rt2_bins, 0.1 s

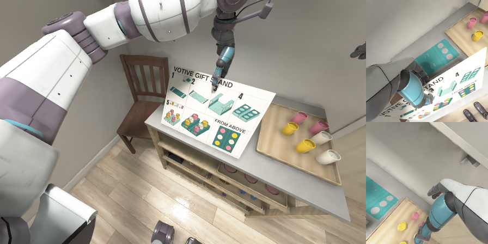R 725 -337 1208, 0 0 -100, 100 0 0, 119, tips 21 -13 152, 30 130 154, 6 130 155. L 656 65 1094, -48 6 -87, -87 11 49, 34, tips 22 -31 153, 30 -85 154, 6 -86 154. Base. Head 22 52. Camera 208 29 1376, 57 23 -79, 38 -93 0

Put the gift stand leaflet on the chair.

0 128 128 128 128 128 128 0 128 128 128 128 128 128 128 128 128 127 128 127 128 128 128 194 128 128 128 128 128 128 128 128 128 128 128 128 128 128
